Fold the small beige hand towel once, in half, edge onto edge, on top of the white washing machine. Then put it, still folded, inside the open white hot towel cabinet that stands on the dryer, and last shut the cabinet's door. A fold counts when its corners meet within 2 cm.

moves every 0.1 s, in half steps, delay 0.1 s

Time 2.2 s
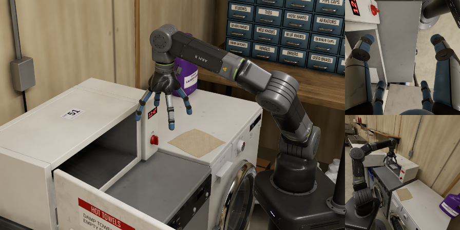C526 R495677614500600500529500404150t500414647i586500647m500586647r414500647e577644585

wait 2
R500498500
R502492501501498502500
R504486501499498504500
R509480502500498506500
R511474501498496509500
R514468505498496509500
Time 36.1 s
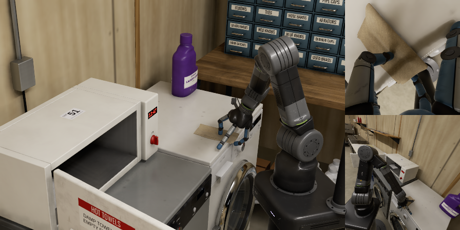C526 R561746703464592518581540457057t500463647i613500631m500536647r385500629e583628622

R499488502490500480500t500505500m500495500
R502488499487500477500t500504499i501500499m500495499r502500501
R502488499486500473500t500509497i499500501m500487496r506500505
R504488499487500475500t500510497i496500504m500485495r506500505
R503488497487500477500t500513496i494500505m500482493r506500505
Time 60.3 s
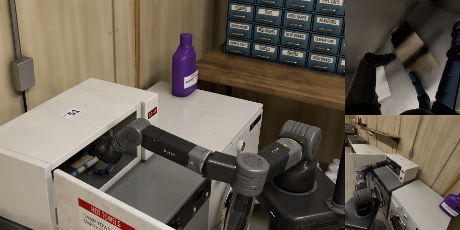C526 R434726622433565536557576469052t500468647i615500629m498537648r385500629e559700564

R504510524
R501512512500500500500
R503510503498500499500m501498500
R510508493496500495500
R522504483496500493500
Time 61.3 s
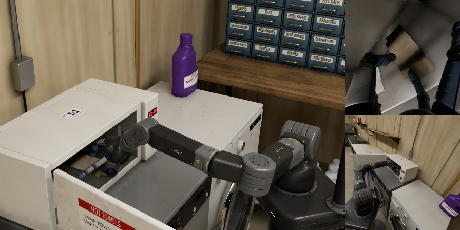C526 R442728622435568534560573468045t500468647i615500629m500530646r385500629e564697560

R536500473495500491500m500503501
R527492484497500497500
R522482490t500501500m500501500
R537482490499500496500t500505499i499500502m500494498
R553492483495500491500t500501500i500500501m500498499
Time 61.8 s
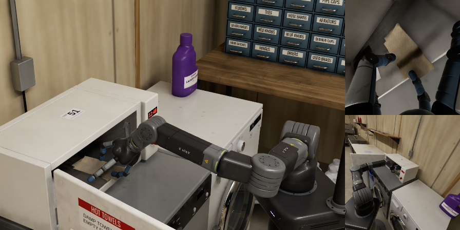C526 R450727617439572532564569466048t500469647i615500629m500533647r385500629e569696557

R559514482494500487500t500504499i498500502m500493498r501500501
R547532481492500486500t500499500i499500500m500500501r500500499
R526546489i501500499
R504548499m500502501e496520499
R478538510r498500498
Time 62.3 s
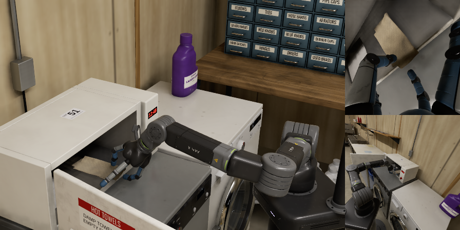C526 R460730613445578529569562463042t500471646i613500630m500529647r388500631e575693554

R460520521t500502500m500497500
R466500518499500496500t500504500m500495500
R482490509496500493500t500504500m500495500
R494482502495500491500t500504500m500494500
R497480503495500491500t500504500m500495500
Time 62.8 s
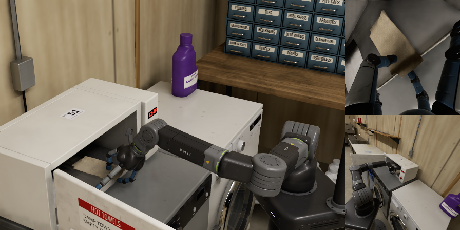C526 R455734616447580528571560463036t500474646i615500629m500526647r389500633e569695557

R498484501t500504501
R499492502t500502499i499500501m500496498
R500498500t500507497i496500504m500488495r498500499
Rt500501500i499500500m500499500r496500496
Ri501500499m500503501
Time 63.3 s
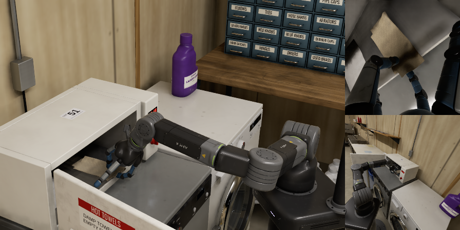C526 R454732616450583526573556461022t500480645i614500630m500518645r389500632e567692559

Ri502500498
Rm500503501r499500499
hold
R500502500t500497500m500504501
R504508501501500504500m500503500
R506516500504500505500t500497500m500503500
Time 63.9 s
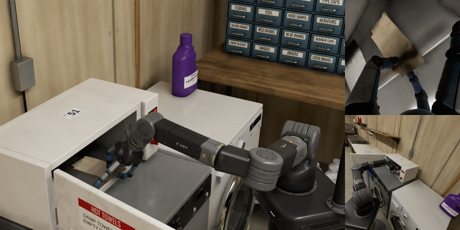C526 R454732616450583526573556461026t500479647i614500629m500521646r386500629e567692559

R510522499505500509500t500497500m500503500
R510524499505502509500m500503500
R508522498
R506518498
R505510496
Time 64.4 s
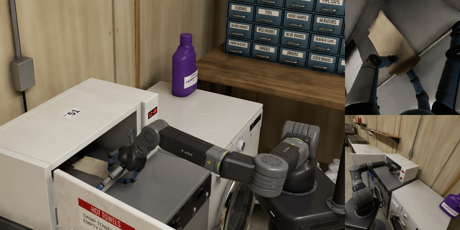C526 R456736616446579529570561462035t500474647i614500629m500525646r386500629e571696556

R510504491
R514500490
R514500490
R510500493
R505498496t500498500m500502500
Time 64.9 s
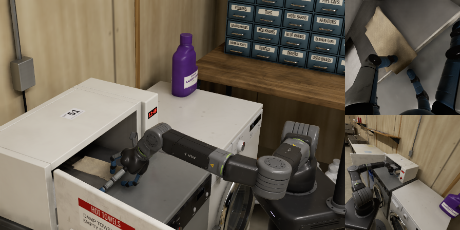C526 R458737614446579529569561462035t500474647i614500629m500526646r386500629e573696555

R498492501
R491486505t500498500m500502500
R480488510
R475492513t500504500m500497500
R480492512499500496500t500503499i499500501m500496499
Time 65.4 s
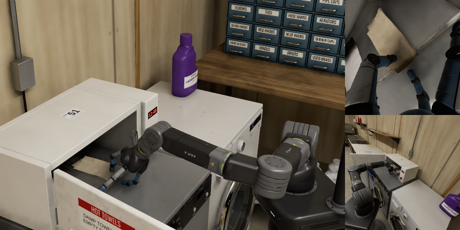C526 R457735615446579529569561462040t500472647i614500629m500528647r386500629e573695555

R489486505496500493500t500507497i495500504m500489496r503500503
R496480501495498491500t500504500i501500500m500496500r499500500
R496480501495500491500m500498501
R498486501t500501502m500500502r499500499
Rt500502499i501500500m500496499
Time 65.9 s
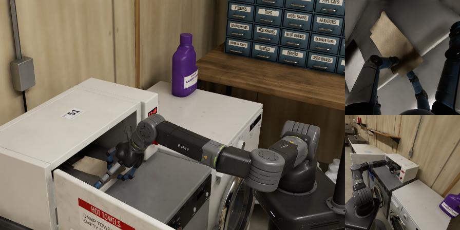C526 R455732616450582527573557461026t500479646i614500630m500521646r385500629e568692559

Rt500509496i495500504m500486494r502500502
R500500500t500503499i499500501m500497499r499500499
Rt500506498i498500502m500493497r501500500
Rt500495503i504500496m500507504r497500497
Rt500496502m500506503
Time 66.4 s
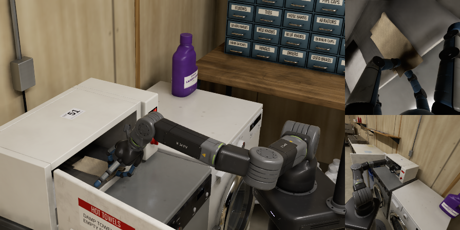C526 R455732616451583527573556461013t500485644i611500633m500514644r388500632e567691559

Ri504500496r497500498
Ri502500498r497500498
Rr497500497
hold
R504502499t500494500i502500498m500506500r497500498
R510508497498500499500r496500496e503506497
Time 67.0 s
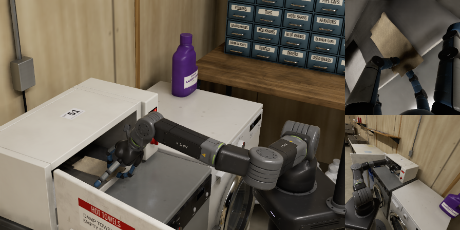C526 R455732616451583527573556461023t500481646i610500634m500519646r388500632e567691559

R515516494497500497500r498500498
R515524496t500496500m500504500r499500499
R512526497i503500497m500503500
R506524500
R502518499i504500497
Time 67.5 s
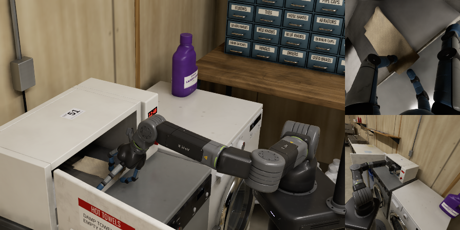C526 R457735615452584526574555460037t500473646i608500635m500526646r385500629e569693558

R502512499
R503506497
R509502493i504500496
R512500490i504500496
R514500490
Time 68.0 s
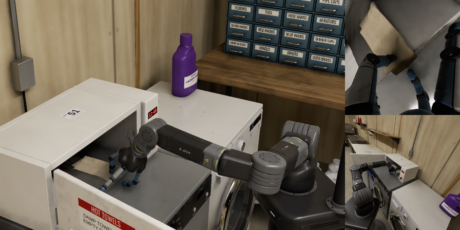C526 R458738615452584526574555460040t500471647i611500632m500527646r385500629e570694557

R510500491t500502500i503500498
R507500494
R503496497502500501500t500501500i504500496m500501500
R499488502504500507500i502500498
R488484508505500511500
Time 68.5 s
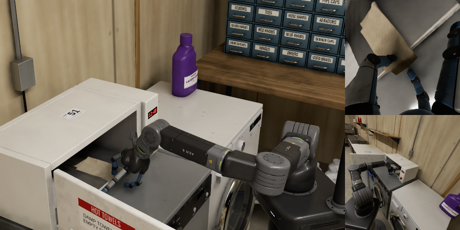C526 R460737613452584526574555460039t500472647i613500631m500527646r385500629e572694556

R471488516505500511500
R466494518504500507500t500504500m500496500
R475492513500500500500t500504499m500495499r501500501
R489484505496500495500t500501500m500499500r500500501
R496478501495498491500t500505500m500496500
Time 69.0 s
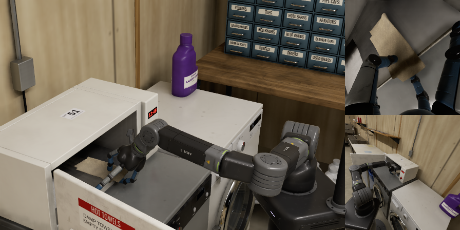C526 R455735616447580528570560462034t500475647i614500629m500526646r385500629e570695557

R498480501496500493500t500504500
R498488501t500504500m500496500
R499496502499500498500t500502499m500497499
Rt500508496i496500503m500488495r501500501
R500500500t500501500i501500500m500499500r499500499
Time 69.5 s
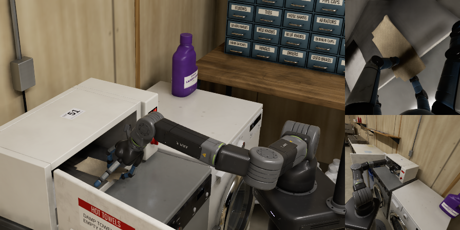C526 R455732616450583526573556461026t500480646i614500629m500521646r387500630e567691559

Rt500504498i498500502m500493497r501500500
Rt500508496i495500504m500488494r503500503
Rt500497501i501500499m500503501r498500498
Rt500494503m500508504
Rm500510505
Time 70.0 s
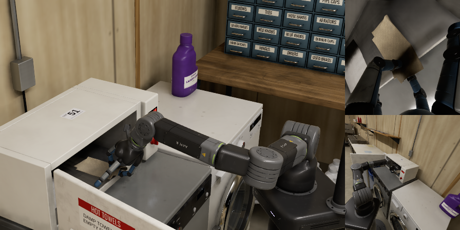C526 R455732616451583526573556461006t500488643i610500633m500510641r390500633e567691559

hold
Rm500501501r499500499
Rm500501501
Rt500504500m500496500
R502498499499500498500m500495500
R502496499497500497500t500504501m500495500
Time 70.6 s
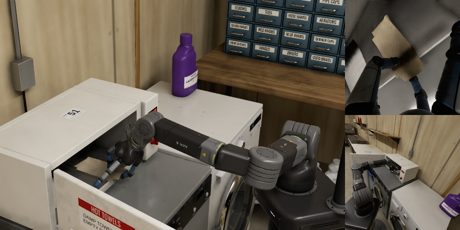C526 R455732616451583526573556461020t500482646i614500629m500518647r386500629e567691559

R502498499496500495500t500504500m500495500
Rt500505500m500495500
Rt500505500m500495500
R500500500t500504498i500500501m500493497r501500501
Rt500502500i501500500m500497500r499500500
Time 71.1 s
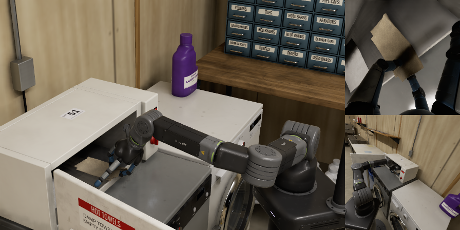C526 R455731616453585525575553460006t500489647i614500629m500511647r386500629e566690560

Rt500504500m500495500
Rt500503501
Rt500504500m500495500
Rt500506499m500493500
R502498499t500507499m500492501
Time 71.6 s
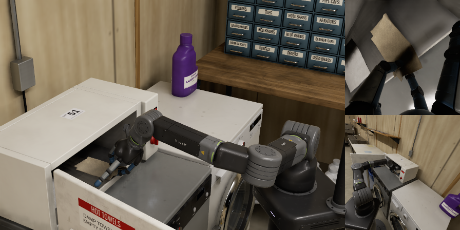C526 R455731616453585525575553460000t500492648i614500629m500508648r386500630e566690560

Rt500504498m500491500r499500499
Rt500512494i497500502m500482490r501500501
R502496499499500498500t500518490i494500505m500471483r504500503
R509492495t500522487i494500505m500467478r507500506e503502497
R516484491499500496500i494500505r507500505
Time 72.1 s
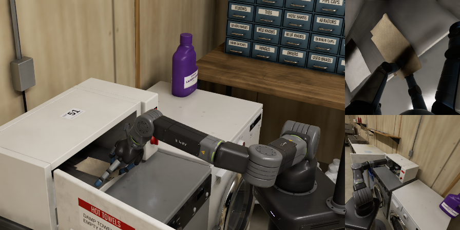C526 R455731616453585525575553460000t500494648i611500632m500508652r389500633e566690560

R527478486496500495500i494500505r506500505
R536470482496500493500i493500505r507500505
R546462477495500491500i493500504r507500504
R551456474494500487500i494500504r504500503
R555446474491500484500i493500504r504500502
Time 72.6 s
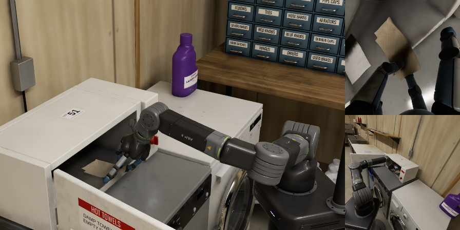C526 R463725612457587523577548459000t500494648i601500640m500508652r400500640e570687558

R557438474490500480500i493500504r504500502
R559430473487500477500i496500502r502500501
R560426475486500473500i497500502r503500502e505450517
R563424479486502471500i497500501r504500502
R566428482485502469500r503500501
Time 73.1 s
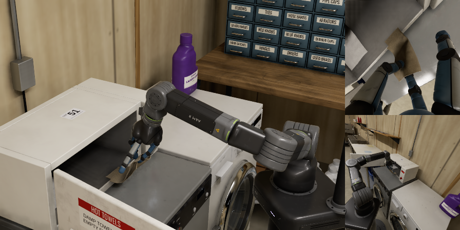C526 R476710606472595514584531456000t500494648i594500644m500508652r404500643e574676560

R563438487483500467500i499500500
R556448491483500469500i498500501r502500501
R545462496487500475500r504500502
R532474497490500480500e496466524
R518486499t500519488r502500501e500476516
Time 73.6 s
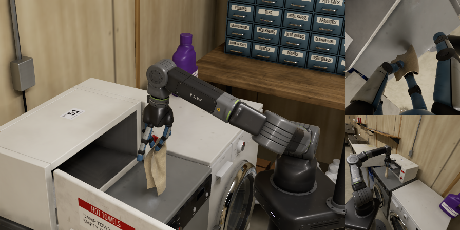C526 R490698603493600503588508453000t500494648i590500645m500508652r409500645e574666566

Rr501500500
R502500499
hold
hold
hold
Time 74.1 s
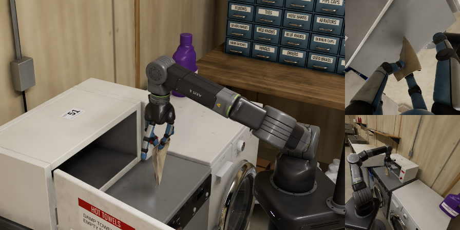C526 R491697603497600501588503453000t500494648i590500645m500508652r410500645e574663568

hold
hold
hold
hold
hold
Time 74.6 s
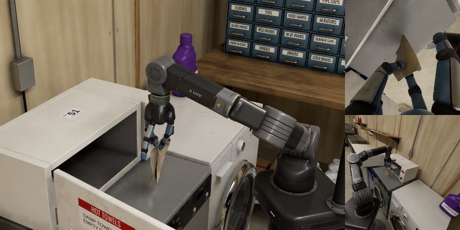C526 R491697603497600502588503453000t500494648i590500645m500508652r410500645e574663568

hold
hold
hold
hold
hold
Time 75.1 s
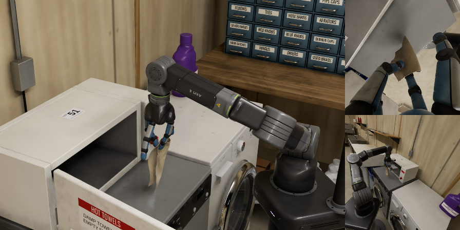C526 R491697603497600502588503453000t500494648i590500645m500508652r410500645e574663568

hold
hold
hold
hold
hold
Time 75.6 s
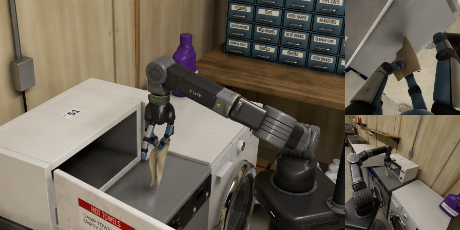C526 R491697603497600502588503453000t500494648i590500645m500508652r410500645e574663568

hold
hold
hold
hold
hold
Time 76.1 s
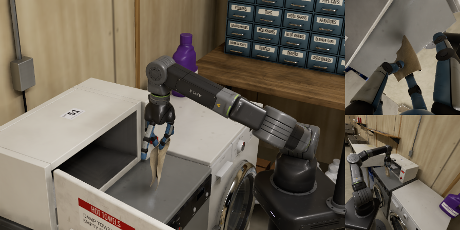C526 R491697603497600502588503453000t500494648i590500645m500508652r410500645e574663568

hold
hold
hold
hold
R504500499499480498500
R510502499499460498500
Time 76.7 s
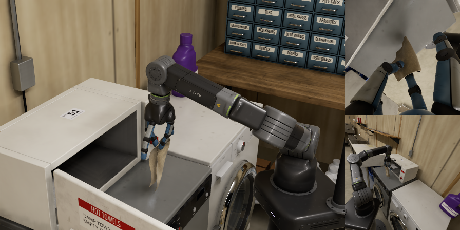C526 R491697603497600502588503453000t500494648i590500645m500508652r410500645e574663568

R514504498499436498500
R518504497499424498500
R518504497499416498500
R520502497499416498500e525474508
R520504497499414496500
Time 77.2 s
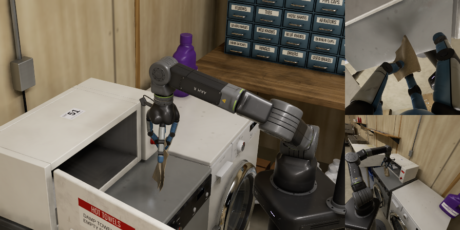C526 R495698602498600500600502504000t500494648i590500645m500508652r410500645e578658569

R520504497499414496500
R518504499499414496500
R520504497499416498500
R518504499499416498500
R518504497499416498500e525472516
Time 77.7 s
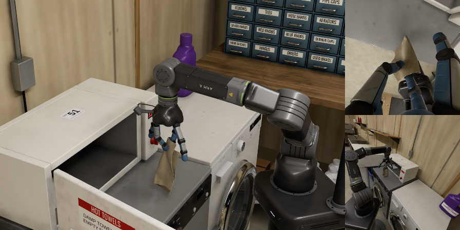C526 R499699601501600499576500564000t500494648i590500645m499508652r410500645e583651572

R516504500500414500500e524472518
R516506500498414501500e526472520
R516506500498414501500
R515506500498416501500
R516506500498416501500
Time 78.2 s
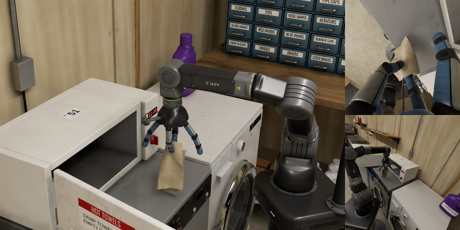C526 R503700601502600499520501598000t500494648i590500645m498508652r410500645e589644577

R515506502498414501500
R517506502498414501500
R515508500501416502500e522472535
R505518503501422504500e516478529
R496532507503432503500
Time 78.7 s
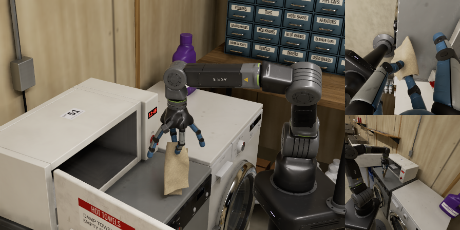C526 R506702601501600499456502590000t500495648i590500645m497508652r410500645e595637585

R481546514504452505500
R472554518505470509500
R462560521505482511500
R458562522505488511500
R454564523507490510500
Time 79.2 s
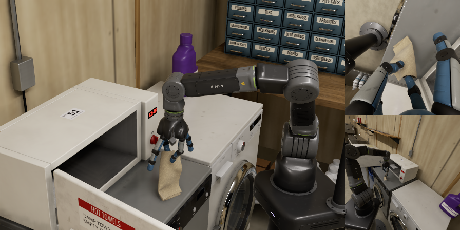C526 R501713605496600502430496572000t500495648i590500645m496508652r410500645e593636587

R453562525507492510500
R453562525508494512500
R453558525505494511500
R454554523505494511500e461526486
R455550525505494509500
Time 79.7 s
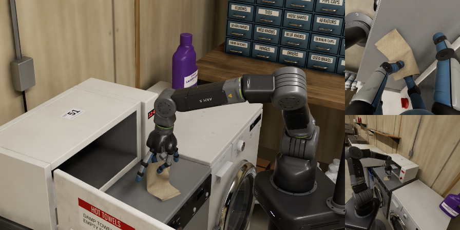C526 R490726610488599507427487567000t500495648i590500645m496508652r410500645e585640585

R456546522505496509500
R456542522505496509500
R460538519505496509500
R464534518506494507500
R473528514504496505500
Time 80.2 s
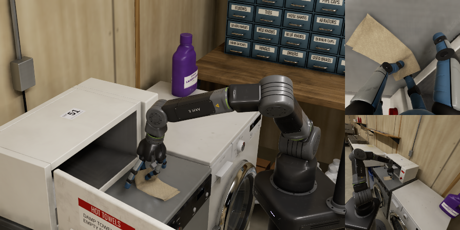C526 R481736616481598510426479564000t500495648i590500645m496508652r410500645e576646583

R478520512504496505500m504467478
R486512508501498504500t500512492i506500497m504475484r493500497
R488504508t500506496i516500490m504486491r483500491
R488496508t500495499i518500489m504501495r485500491
R485490506t500488500m504508495r487500491
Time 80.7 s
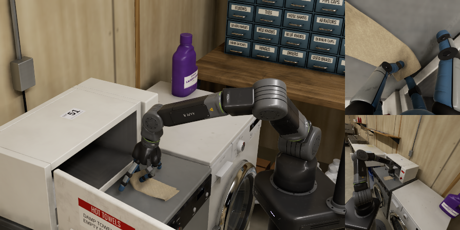C526 R476740618479597511425477562000t500495647i599500640m496509651r399500640e571648583

R489474505496502495500t500481499i510500492m504515494r491500493
R495460504493510491500t500496500i508500494m502503498r491500493
R505448496489534489500t500500501m500502501r494500495
R516450489487554489500t500499501m500503502
R514464492490548492500m499504501
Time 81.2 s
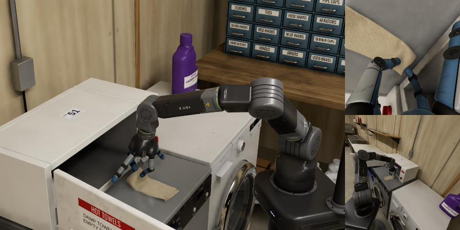C526 R475732618485598509432483571017t500484647i615500629m501516646r386500630e569649585

R509484495495526495500
R501496498
hold
hold
R514494492496538499500t500502499m500498499e507508481
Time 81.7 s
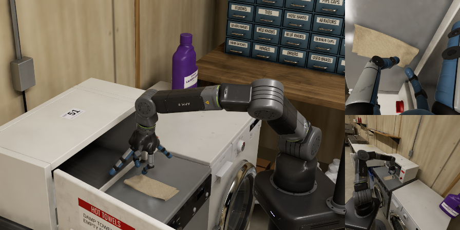C526 R477729617489599507444488582024t500480647i614500630m500520647r386500629e569649584

R529488484491576498500t500503500m500498500e514514469
R541482474487606499500t500505498m500494498r501500501
R541480476487610497500t500502500m500499500r500500499
R543480474487612497500t500503499m500496499r501500500
R541482476487612497500t500506497i497500502m500491496r505500504
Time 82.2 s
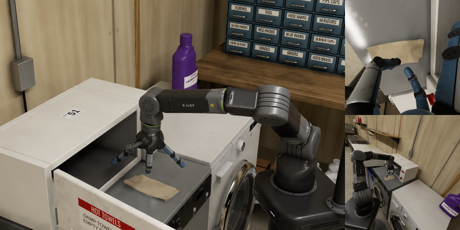C526 R484726613494600505503495600017t500484646i614500630m500516646r386500630e572651579

R542488478489612497500t500499500i500500499m500501500r499500499e521520465
R538494481493610498500t500503499i499500500m500496498r500500501
R536502482495610497500t500498502i504500496m500503503r497500498
R535506484497612497500t500499500i504500496m500500501r499500500
R536510486497612497500t500504498i503500498m500493497r502500502
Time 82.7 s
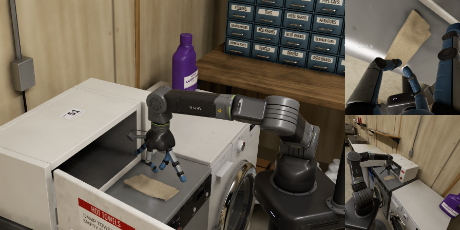C526 R493724608498600502578500563011t500486645i609500634m500513645r386500629e577655571

R536512486497612497500t500500501i505500495m500501501r500500499e515538463
R535512484498612499500t500502500i504500496m500496499r501500500e515540463
R534512487497610497500t500498502i504500497m500503503r499500499e515540465
R532510487499598496500m500501500e513534472
R526508491499582496500t500506497i498500502m500493496r498500498e511528478
